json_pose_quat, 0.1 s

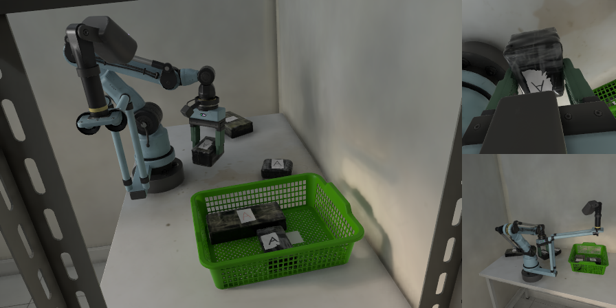R 164 -35 110, -11 -7 -99, 86 -50 -6, 67. Camera 171 -1023 581, 5 89 -45, 99 -10 -9
{"arm": {"position": [0.164, -0.035, 0.110], "rotation": [0.002, 0.864, 0.500, -0.062], "gripper": 0.067}}

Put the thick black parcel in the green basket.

{"arm": {"position": [0.176, -0.091, 0.128], "rotation": [-0.001, 0.898, 0.436, -0.067], "gripper": 0.058}}
